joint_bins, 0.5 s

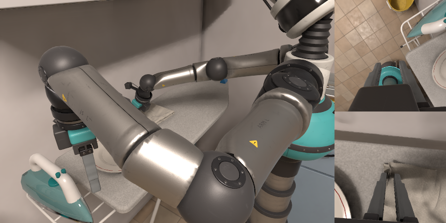R joints 76 -5 -88 37 -122 62 49, 617 31 898, 46 -1 -89, 0 -100 1, 14. L joints 106 92 -85 98 92 -111 70, 292 472 1098, 1 0 -100, 90 -45 0, 36. Torso joints 278. Camera -26 641 1435, 52 -70 -50, -81 -58 -3

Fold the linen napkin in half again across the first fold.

133 143 129 153 126 133 138 45 128 128 128 128 128 128 128 114 128
